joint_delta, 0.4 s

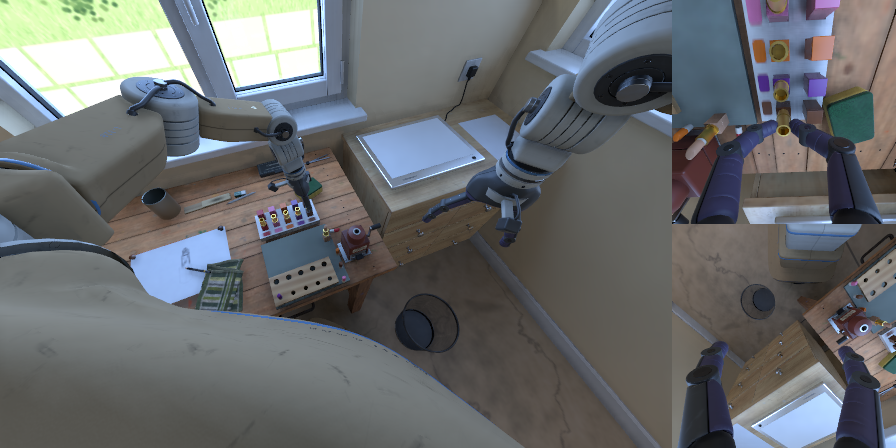R joints 109 11 -100 93 -83 17 81, 390 -124 298, 0 0 -100, 0 100 0, 126, tips 0 -74 146, 0 74 147. L joints 79 29 -107 64 -58 1 -10, 474 288 79, 8 -8 -99, 73 68 0, 11, tips 0 13 146, 0 -14 147. Torso joints 569. Base. Camera 83 27 675, 50 20 -84, 37 -93 0

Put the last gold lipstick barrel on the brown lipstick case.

L496497499494504500497489t500495498i500507498 B500500500
